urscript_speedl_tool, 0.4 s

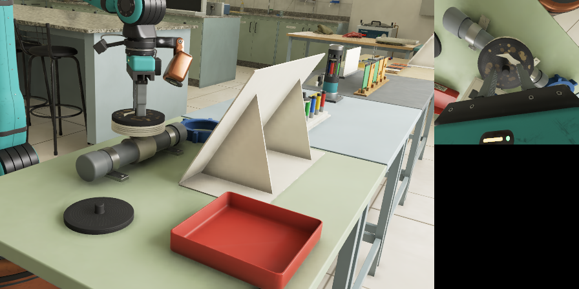R -159 255 955, 0 100 0, -31 0 95, 42. Camera 386, 2 33 94, 100 -7 0

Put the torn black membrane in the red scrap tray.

speedl(in_tool([-0.001, 0.001, 0.002, 0.00, 0.00, 0.00]), a=5)
rq_move(178)
